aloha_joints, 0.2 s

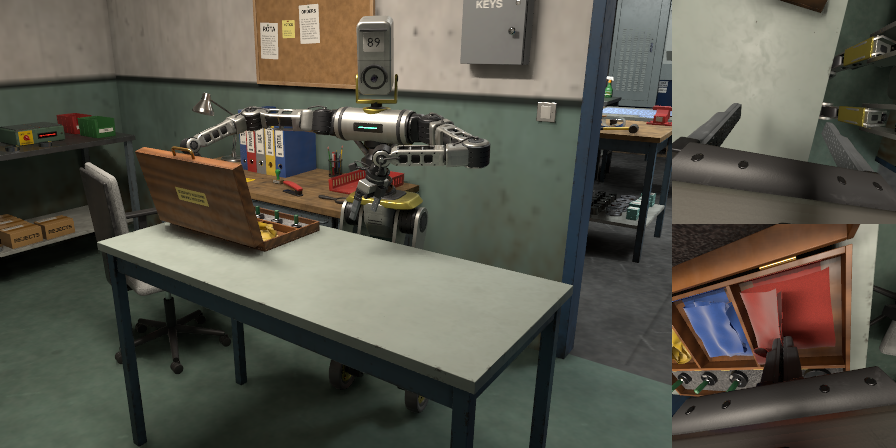R joints 102 79 -121 64 114 -76 -12, 392 -567 91, 4 22 -98, -15 -96 -22, 2. L joints 80 51 -88 122 91 -71 -30, 352 105 123, -5 -34 -94, -99 16 0, 110. Torso joints 460. Base. Camera 2037 950 680, -83 -47 -30, -49 87 -1
[1.399, 0.890, -1.538, 2.128, 1.596, -1.235, -0.525, 1.00, 1.787, 1.381, -2.113, 1.118, 1.985, -1.325, -0.201, 0.02, 0.460, 0.000, 0.000, 0.000]

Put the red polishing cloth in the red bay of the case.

[1.399, 0.890, -1.538, 2.128, 1.597, -1.236, -0.525, 1.00, 1.712, 1.346, -2.108, 0.995, 2.093, -1.323, -0.316, 0.00, 0.460, 0.000, 0.000, 0.000]
